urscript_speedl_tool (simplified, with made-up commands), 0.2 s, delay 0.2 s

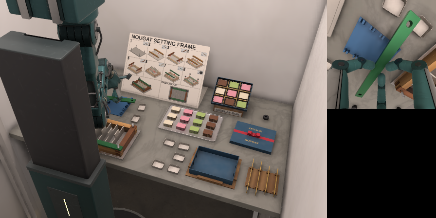R -249 952 1237, 0 100 0, -23 0 -97, 25, tips 0 -25 136, 17 10 135, -16 9 135. Base. Camera 1012, 0 63 78, 100 0 0

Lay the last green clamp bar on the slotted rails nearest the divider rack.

speedl(in_tool([0.000, 0.000, 0.000, 0.00, 0.00, 0.00]), a=5)
rq_move(238)
set_thumb([0.000, 0.000, 0.000])
set_index([0.000, 0.000, 0.000])
set_middle([0.000, 0.000, 0.000])
set_base([-0.120, 0.005, -0.47])
